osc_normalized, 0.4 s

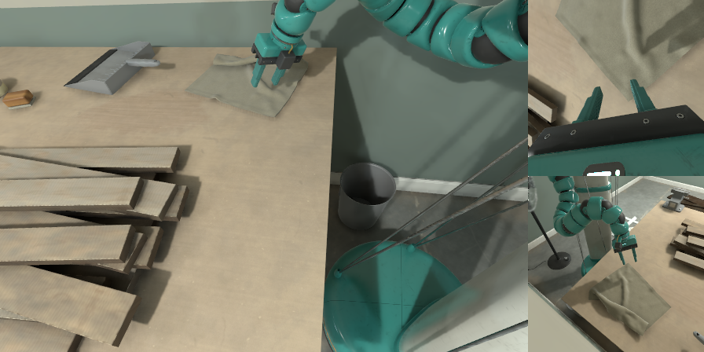R 551 138 909, 36 24 -90, -9 -95 -29, 50. Camera 15 465 1318, 55 -29 -79, -56 -82 -9

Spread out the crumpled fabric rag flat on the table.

[-0.031, 0.001, -0.002, 0.008, 0.013, -0.021, 0.09]
